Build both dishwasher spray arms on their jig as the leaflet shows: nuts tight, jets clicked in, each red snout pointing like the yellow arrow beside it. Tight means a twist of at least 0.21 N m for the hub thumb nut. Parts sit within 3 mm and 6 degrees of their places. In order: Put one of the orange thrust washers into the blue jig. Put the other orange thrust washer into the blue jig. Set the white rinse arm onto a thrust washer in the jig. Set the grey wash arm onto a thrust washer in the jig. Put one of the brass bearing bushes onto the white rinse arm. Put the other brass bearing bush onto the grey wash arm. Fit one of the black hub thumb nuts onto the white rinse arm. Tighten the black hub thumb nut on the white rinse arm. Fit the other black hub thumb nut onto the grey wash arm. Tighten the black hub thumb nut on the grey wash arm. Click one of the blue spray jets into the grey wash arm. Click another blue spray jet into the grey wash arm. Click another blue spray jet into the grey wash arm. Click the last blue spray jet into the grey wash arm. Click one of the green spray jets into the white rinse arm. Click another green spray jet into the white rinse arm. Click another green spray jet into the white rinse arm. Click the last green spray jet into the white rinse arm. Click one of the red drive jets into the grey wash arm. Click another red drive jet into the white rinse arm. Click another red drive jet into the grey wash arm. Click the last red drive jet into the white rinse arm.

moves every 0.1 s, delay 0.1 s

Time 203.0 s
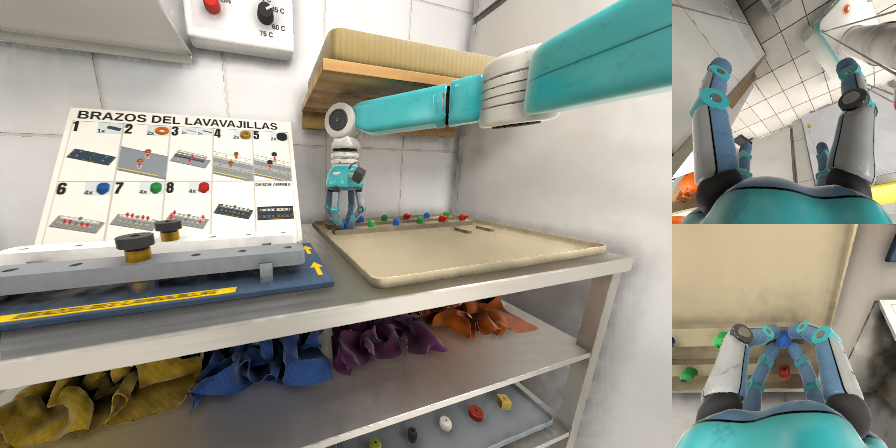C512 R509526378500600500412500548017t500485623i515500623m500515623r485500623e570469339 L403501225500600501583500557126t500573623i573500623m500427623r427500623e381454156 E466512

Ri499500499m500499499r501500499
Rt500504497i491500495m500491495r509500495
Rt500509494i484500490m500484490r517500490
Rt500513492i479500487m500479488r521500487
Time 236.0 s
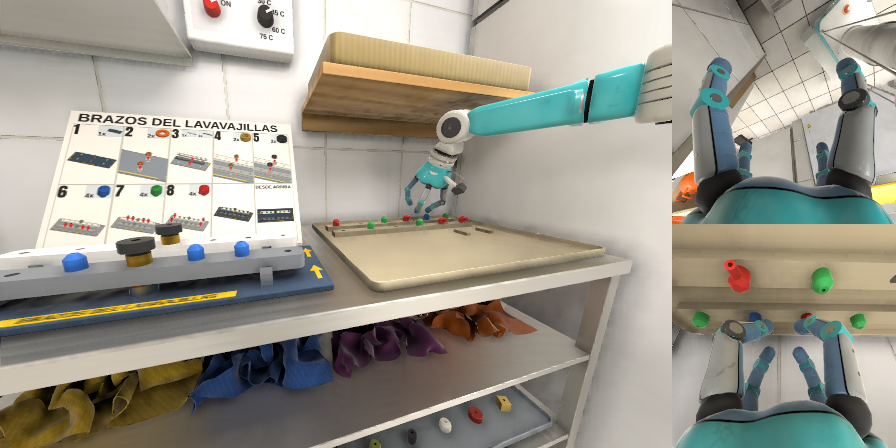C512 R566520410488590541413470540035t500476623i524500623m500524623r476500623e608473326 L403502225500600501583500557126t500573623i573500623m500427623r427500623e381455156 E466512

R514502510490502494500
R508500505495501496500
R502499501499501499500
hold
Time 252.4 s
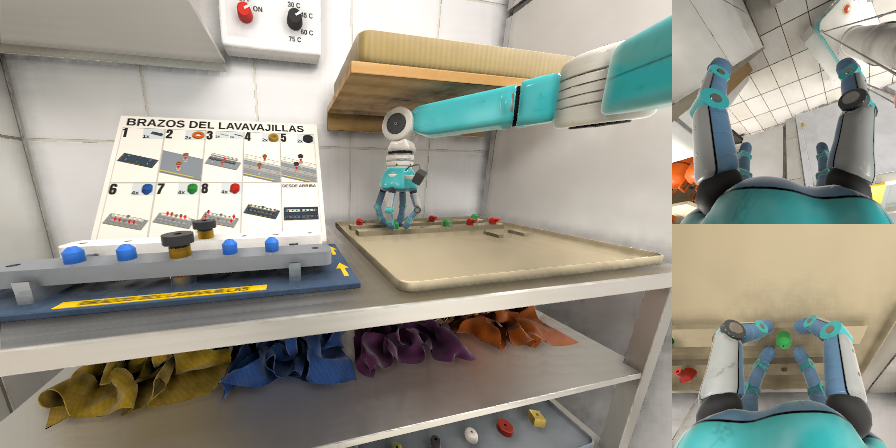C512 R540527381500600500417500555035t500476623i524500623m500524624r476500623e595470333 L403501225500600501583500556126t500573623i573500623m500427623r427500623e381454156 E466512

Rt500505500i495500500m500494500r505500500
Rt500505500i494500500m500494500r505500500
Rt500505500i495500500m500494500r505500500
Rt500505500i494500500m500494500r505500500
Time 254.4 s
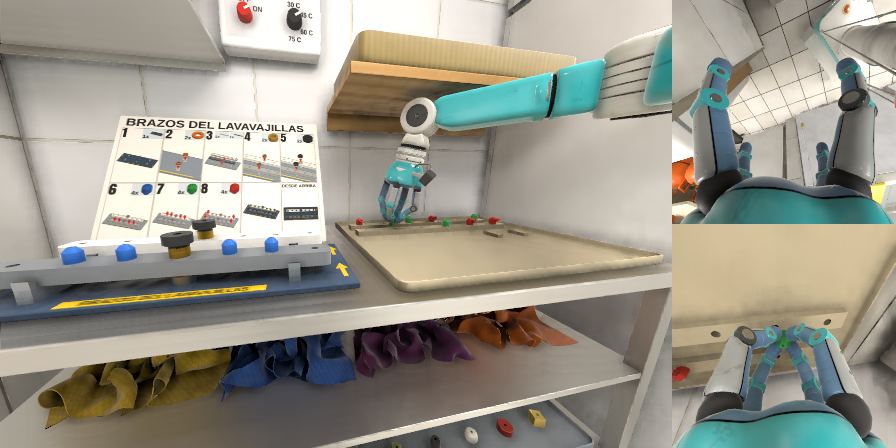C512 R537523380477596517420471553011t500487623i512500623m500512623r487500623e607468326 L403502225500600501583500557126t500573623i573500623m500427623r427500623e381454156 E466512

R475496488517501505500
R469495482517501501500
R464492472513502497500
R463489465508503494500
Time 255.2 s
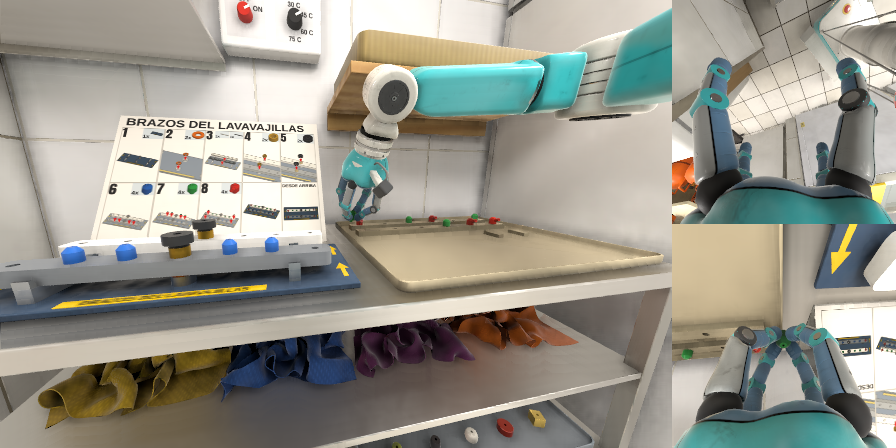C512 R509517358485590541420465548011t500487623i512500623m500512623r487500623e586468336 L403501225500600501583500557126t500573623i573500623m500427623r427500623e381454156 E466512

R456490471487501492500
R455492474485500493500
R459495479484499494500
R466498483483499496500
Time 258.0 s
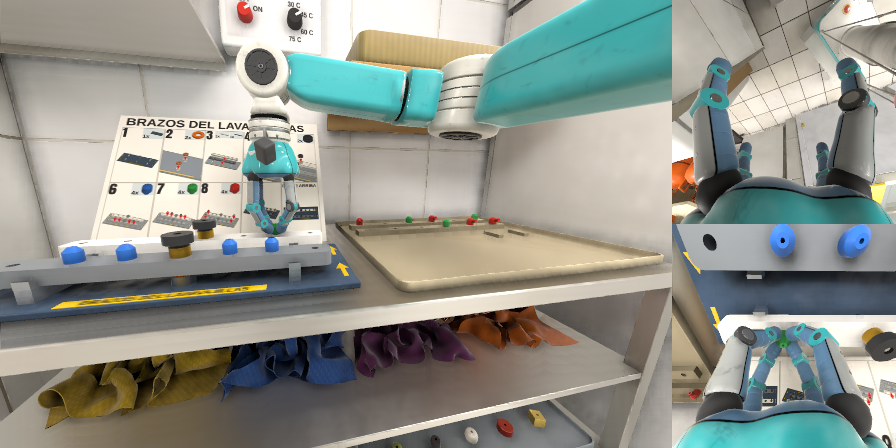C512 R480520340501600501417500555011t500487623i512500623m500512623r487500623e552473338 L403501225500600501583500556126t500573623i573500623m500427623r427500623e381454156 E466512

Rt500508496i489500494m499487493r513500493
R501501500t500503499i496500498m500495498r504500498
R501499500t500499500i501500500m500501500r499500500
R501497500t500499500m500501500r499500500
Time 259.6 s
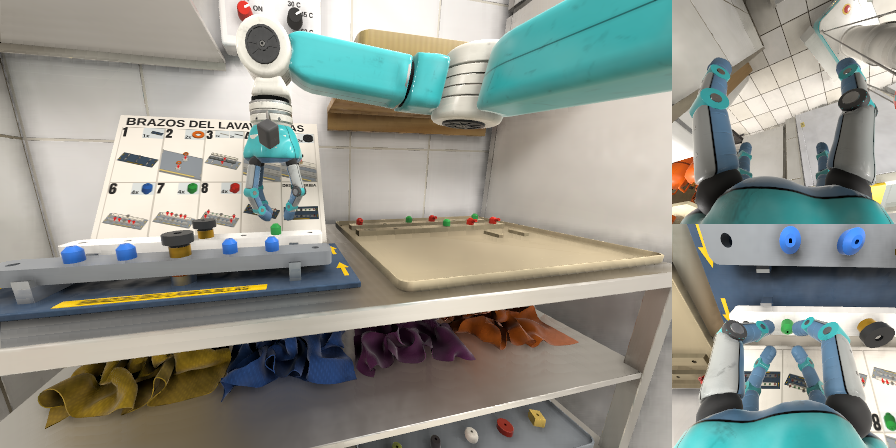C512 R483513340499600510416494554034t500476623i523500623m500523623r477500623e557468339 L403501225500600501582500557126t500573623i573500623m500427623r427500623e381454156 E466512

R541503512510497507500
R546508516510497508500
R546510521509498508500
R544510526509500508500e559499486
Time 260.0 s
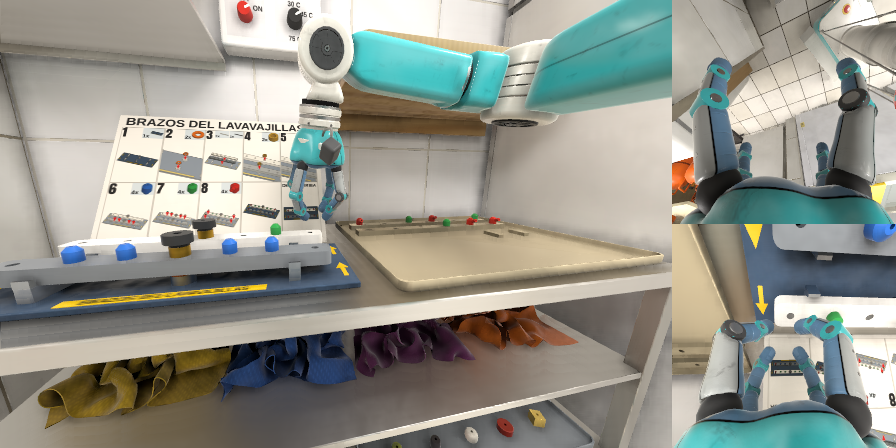C512 R500515347488596525415477548035t500476623i524500623m500524624r476500623e582469337 L403501225500600501583500557126t500573623i573500623m500427623r427500623e381454156 E466512

R541509530508502507500
R540508533508503506500
R539506535506503506500
R538504536505504506500
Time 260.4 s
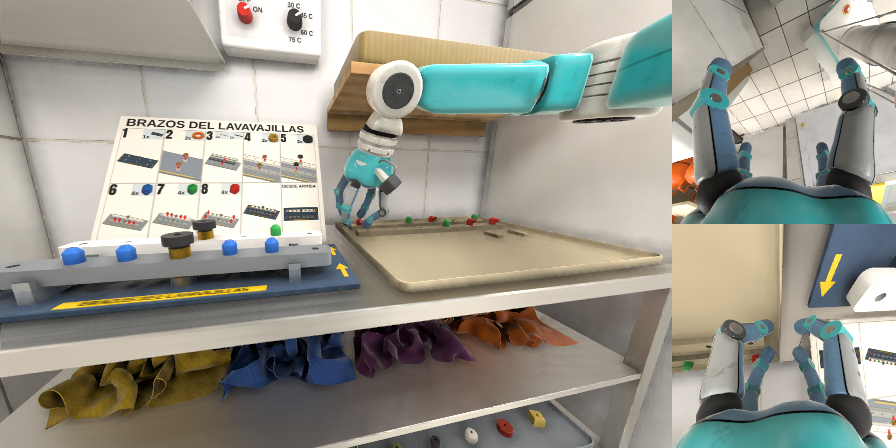C512 R518520361479590537420462546035t500476623i524500623m500524624r476500623e603468329 L403502225500600501582500557126t500573623i573500623m500427623r427500623e381454156 E466512

R538502536503503505500
R538501537501502505500
R537498539499500506500
R535496540498499505500
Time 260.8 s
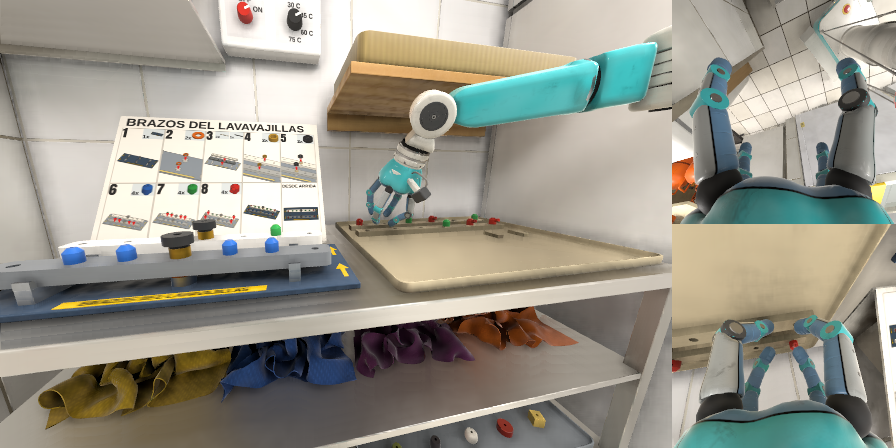C512 R534522377473587540425455548035t500476623i524500623m500524624r476500623e613466322 L403502225500600501583500557126t500573623i573500623m500427623r427500623e381454156 E466512

R533496539496498501500
R530497538495498495500
R523498530494499489500
R518499522494501485500e478504516
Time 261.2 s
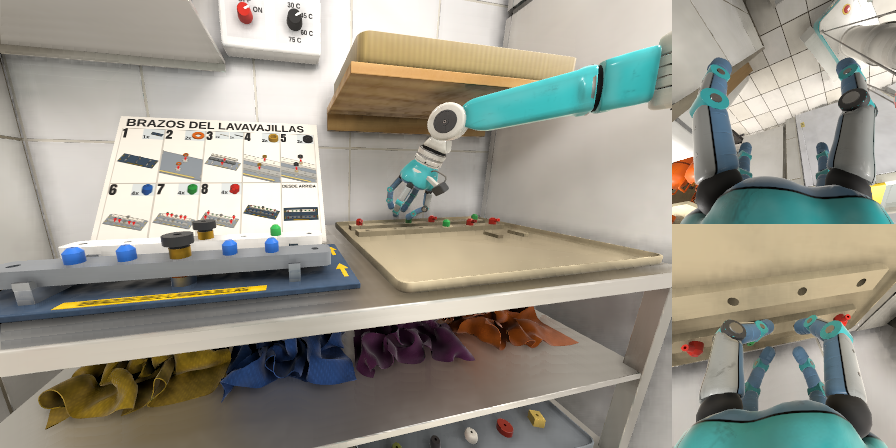C512 R548521394474590534423459549035t500476623i524500623m500524624r476500623e610468324 L403502225500600501583500557126t500573623i573500623m500427623r427500623e381454156 E466512

R513500514495502485500
R509500509497502486500
R505500504498501491500
hold
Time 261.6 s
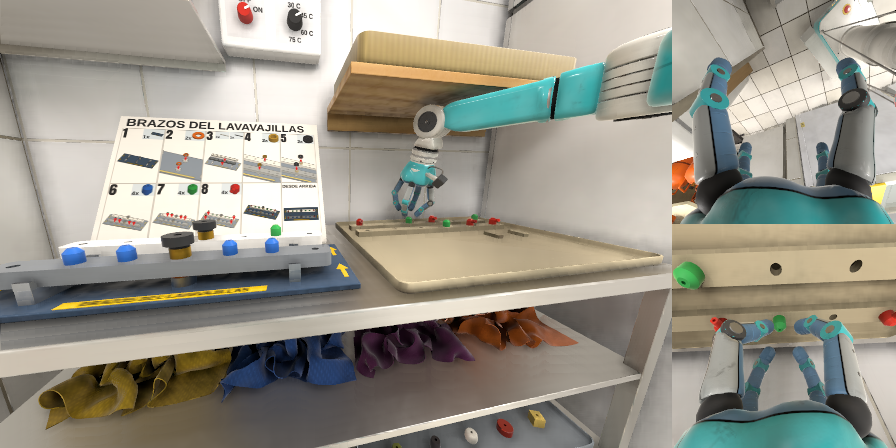C512 R553522400494596527418480553035t500476623i524500623m500524624r476500623e603469329 L403502225500600501582500557126t500573623i573500623m500427623r427500623e381455156 E466512

hold
hold
hold
hold
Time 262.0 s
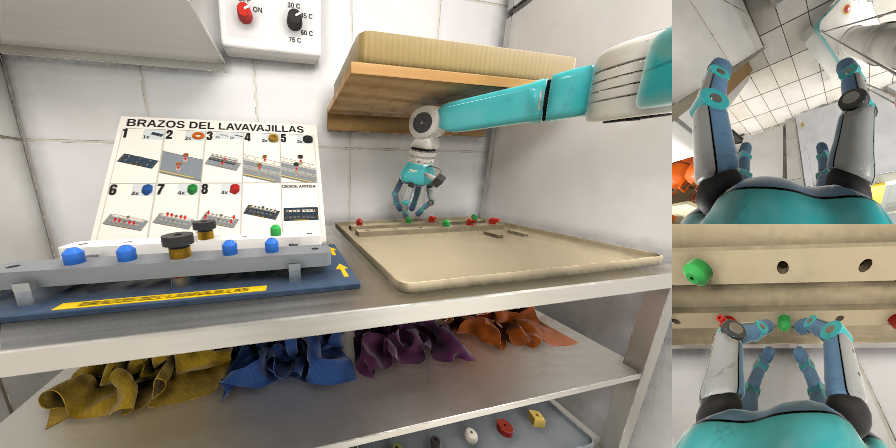C512 R554522400495596527417481553035t500476623i524500623m500524624r476500623e603469329 L403502225500600501583500557126t500573623i573500623m500427623r427500623e381455156 E466512

hold
hold
R500501499495500499500
R500503500489500498500
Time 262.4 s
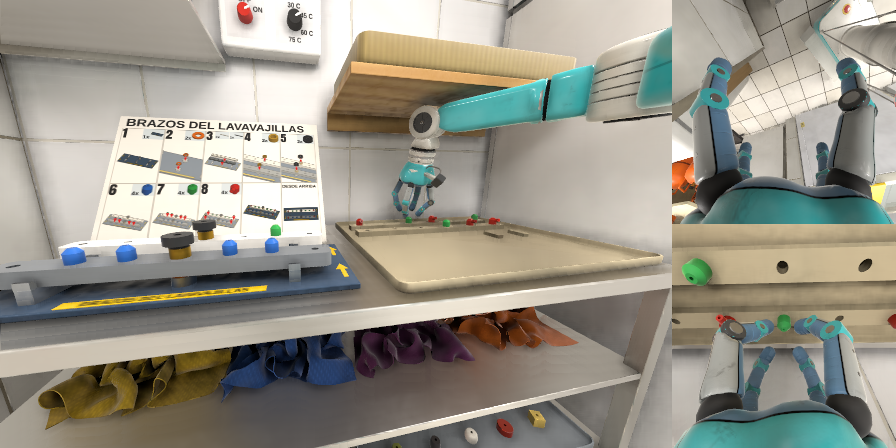C512 R554522400495596527418481553035t500476623i524500623m500524624r476500623e603469329 L403502225500600501583500557126t500573623i573500623m500427623r427500623e381455156 E466512

R500505500486500497500
R500506500486500497500
R500507500488500498500
R500507500491500499500
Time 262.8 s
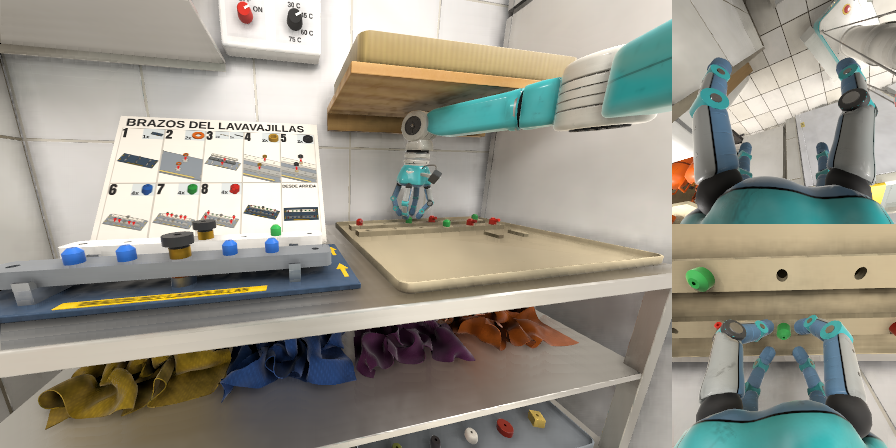C512 R554525400499600506417496556035t500476623i524500623m500524624r476500623e591473335 L403502225500600501583500556126t500573623i573500623m500427623r427500623e381455156 E466512

R500504500
R501500499499500499500
R501498499
Rt500504500i496500500m500495500r505500500
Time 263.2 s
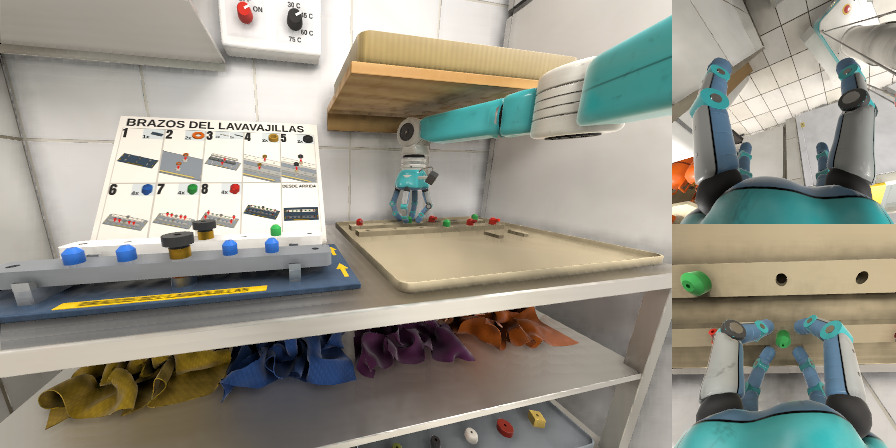C512 R554527399500600500417500556035t500476623i524500623m500524624r476500623e589474336 L403502225500600501583500557126t500573623i573500623m500427623r427500623e381454156 E466512

Rt500505500m500494500
Rt500505500i495500500m500494500r505500500
Rt500505500i495500500m500494500r506500500
Rt500505500i495500500m500494500r506500500
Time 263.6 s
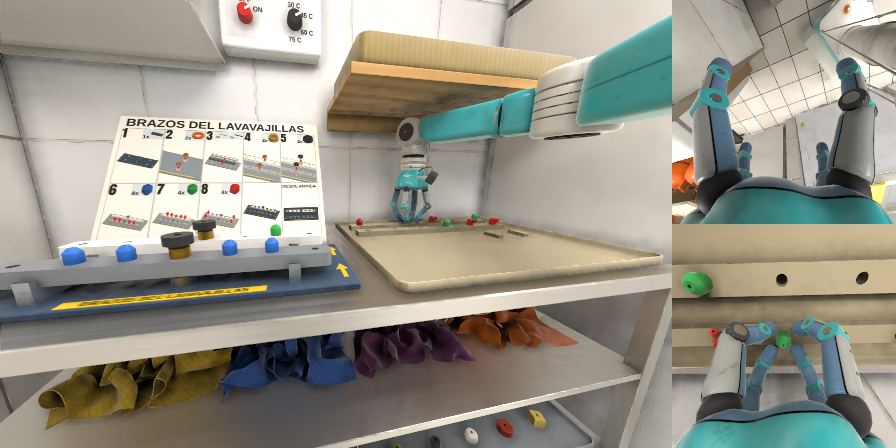C512 R554527399500600500417500556024t500481623i520500623m500519624r481500623e589474336 L403502225500600501582500557126t500573623i573500623m500427623r427500623e381455156 E466512

Rt500505500i495500500m500494500r506500500
Rt500505500i495500500m500493499r506500499
Rt500505500i495500500m500493499r506500499
Rt500500499i495500500m500498499r501500500
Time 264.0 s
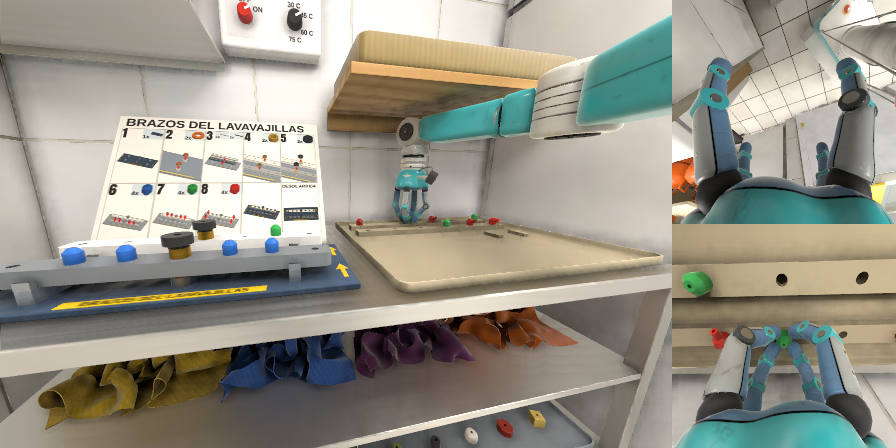C512 R554527399500600500417500556013t500486624i514500624m500513624r487500624e589474336 L403502225500600501583500557126t500573623i573500623m500427623r427500623e381455156 E466512

Rt500503498i497500498m500494497r504500498
Rt500509495i490500494m500487492r512500493
Rt500512495i486500492m500483491r516500491
Rt500511495
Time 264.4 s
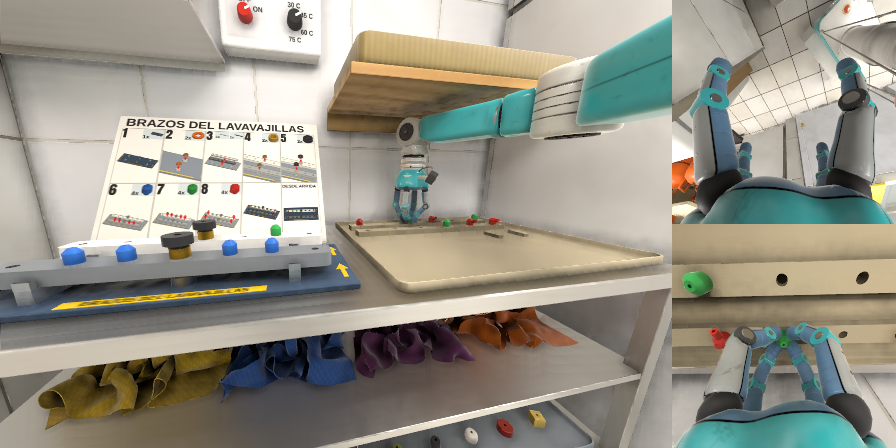C512 R554527399500600500417500556012t500487623i513500623m500512623r488500623e589474336 L403502225500600501583500557126t500573623i573500623m500427623r427500623e381455156 E466512

R500497499i487500493
R500493499
R501488499501500501500
R501490499505500506500
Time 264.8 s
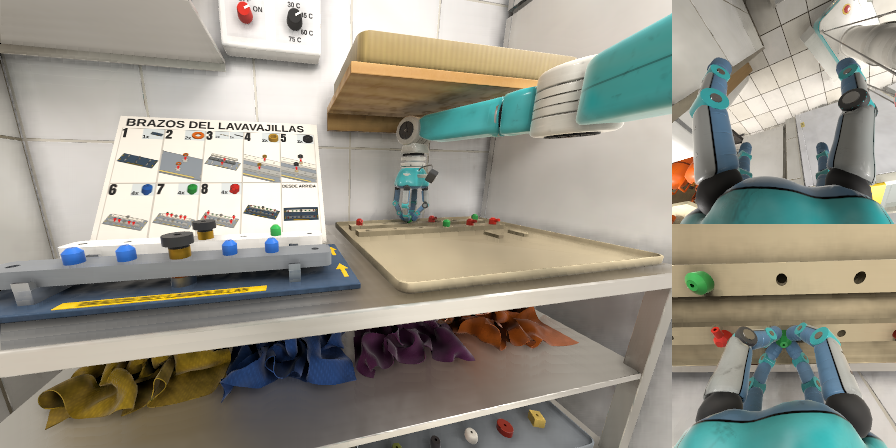C512 R554525399500600501417500556011t500487623i513500623m500512624r488500623e589473336 L403502225500600501583500557126t500573623i573500623m500427623r427500623e381454156 E466512

R499494498509500511500
R498497497511500512500
R495497495512499513500
R490496493513499513500
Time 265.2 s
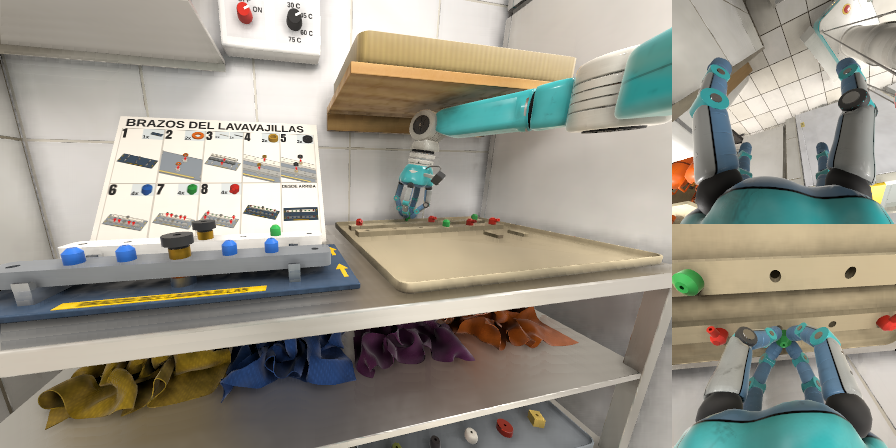C512 R552524399483597516419477553011t500487623i513500623m500512624r488500623e602472330 L403502225500600501583500557126t500573623i573500623m500427623r427500623e381455156 E466512

R485495490513500513500
R475495484512500511500e518490487
R467496477511499508500e511491491
R462496471509499504500
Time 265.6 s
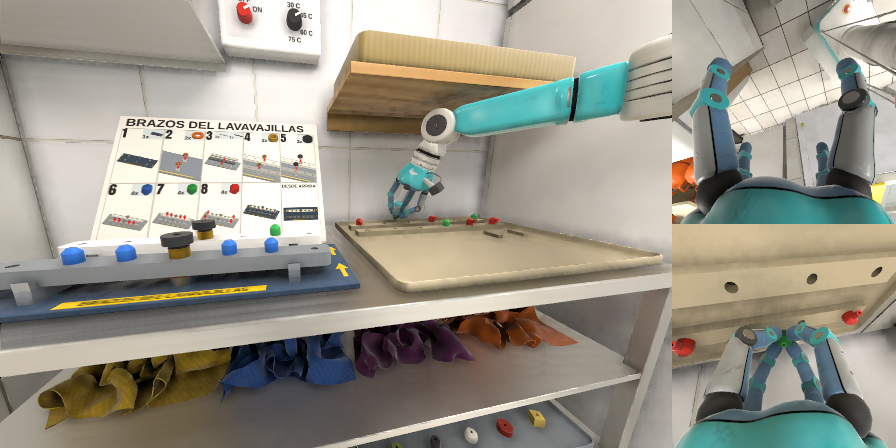C512 R541522393468588534424454546011t500487623i513500623m500512624r488500623e610468324 L403501225500600500583500556126t500573623i573500623m500427623r427500623e381454156 E466512

R462497466507500501500
R463496462505501499500
R466496459503501497500
R468496458501501495500
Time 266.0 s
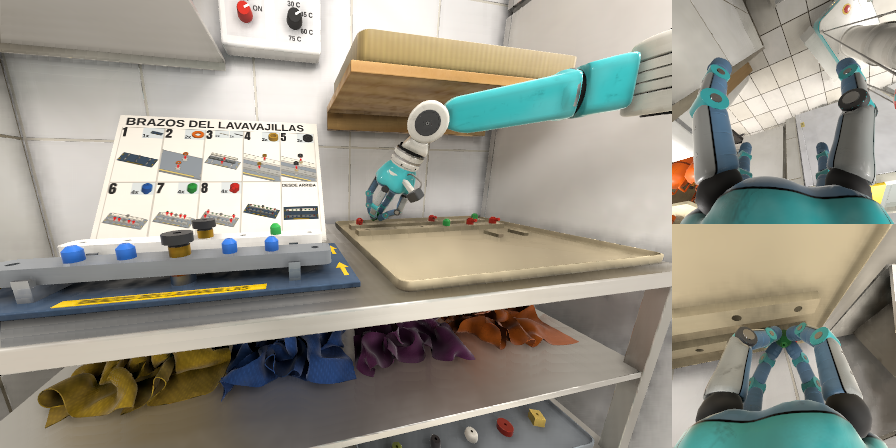C512 R527521379468586541424451543011t500487623i513500623m500512624r488500623e609468325 L403501225500600501582500557126t500573623i573500623m500427623r427500623e381454156 E466512

R468495458499502494500
R466492460498502494500
R464490463496501494500
R460488467494501493500e450501519
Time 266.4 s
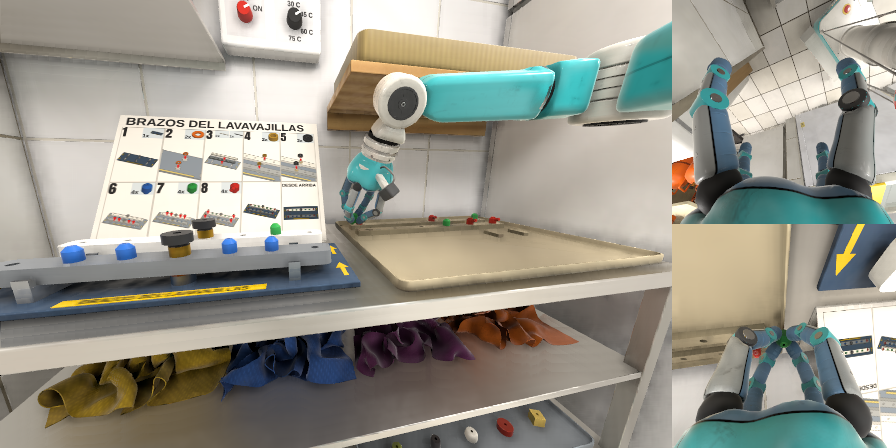C512 R510519359478589539421460546011t500487623i513500623m500512624r488500623e594471334 L403501225500600501583500557126t500573623i573500623m500427623r427500623e381454156 E466512

R458487471493501493500e445498516
R455485475491501493500e441497512
R454486478490501493500e439496507 Le500500500
R452487480488500493500e438496503
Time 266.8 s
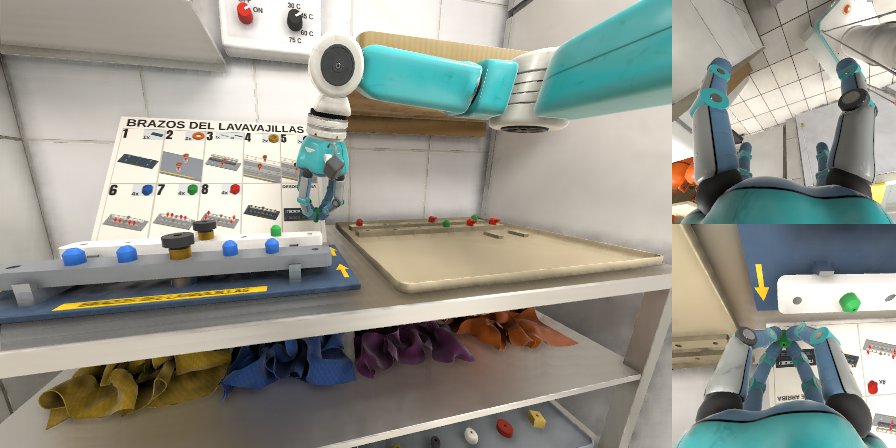C512 R493515349487595529418473551011t500487623i513500623m500512624r488500623e575471339 L403502225500600501582500557126t500573623i573500623m500427623r427500623e381455156 E466512

R452491481487500493500e438498497
R456496483486500494500e445500493
R463502484486500495500e454503491
R474505487489500497500
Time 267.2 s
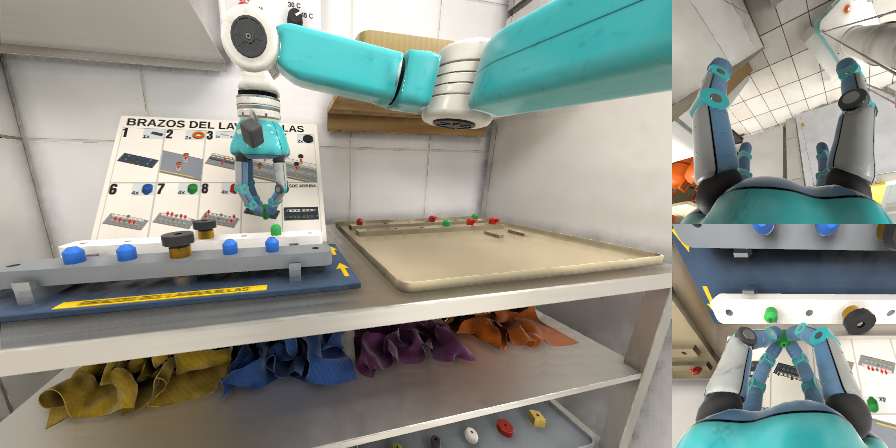C512 R472512340499600507416495555011t500487623i513500623m500512624r488500623e544469336 L403501225500600501583500556126t500573623i573500623m500427623r427500623e381454156 E466512

R484506490493500498500
R493502495
hold
R501498500500500501500
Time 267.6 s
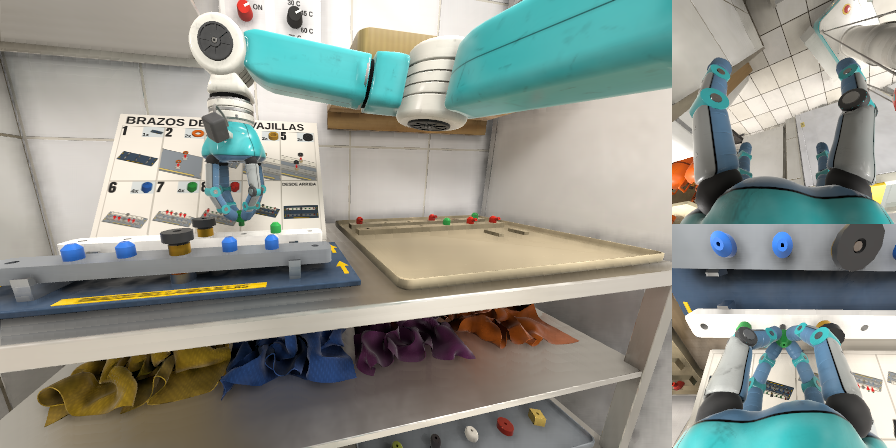C512 R467514337501600501416500555011t500487623i513500623m500512624r488500623e539470335 L403501225500600501582500557126t500573623i573500623m500427623r427500623e381454156 E466512

hold
R501499500
R501503500
R502508500
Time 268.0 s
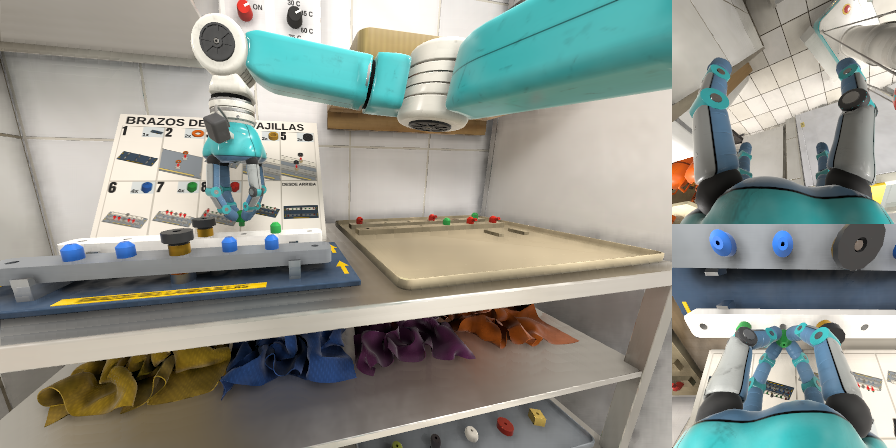C512 R467515337500600500416500555011t500487623i513500623m500512624r488500623e539471335 L403501225500600501582500557126t500573623i573500623m500427623r427500623e381454156 E466512

R502509500500500499500
R501507500
R500503499
Rt500511494m499483491
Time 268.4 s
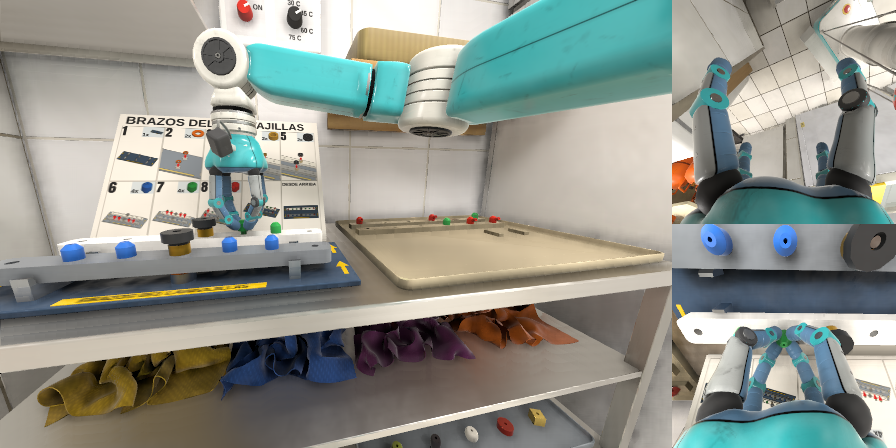C512 R468518337501600500416501555011t500487623i513500623m500512624r488500623e539473335 L403501225500600501583500557126t500573623i573500623m500427623r427500623e381454156 E466512

Rm499484492r514500493
Rm499484492
R500498500m499484491
Rm499484491
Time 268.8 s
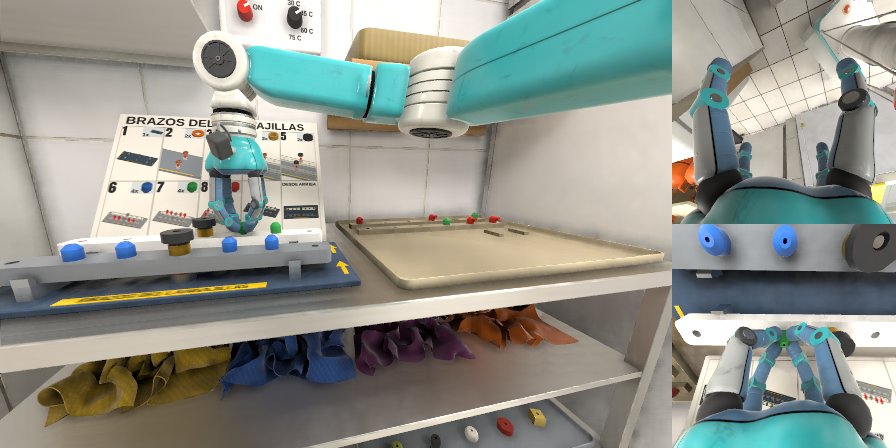C512 R468519337501600500416501555011t500488623i513500623m500512624r488500623e539473335 L403501225500600501583500557126t500573623i573500623m500427623r427500623e381454156 E466512

R500500499m499484491
R501504499m499484491
R501505499m499484491
R501504500m498483490r515500492
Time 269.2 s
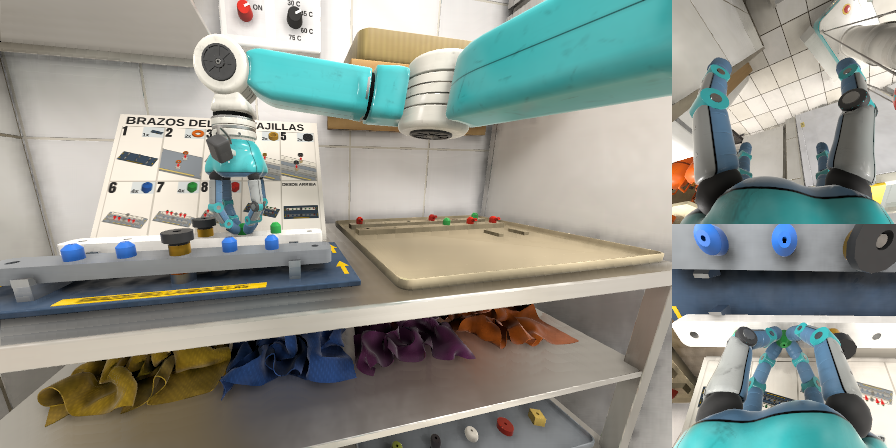C512 R467519337500600501416500555011t500488623i512500622m500512624r488500623e539474335 L403501225500600501583500556126t500573623i573500623m500427623r427500623e381454156 E466512

R501503500t500506497i493500497m499491496r508500496
R501500500t500500501i500500501m500500501r500500501
R501498500t500498500i501500500m500501500r498500500
R501497500i501500500m500501500
R501496500
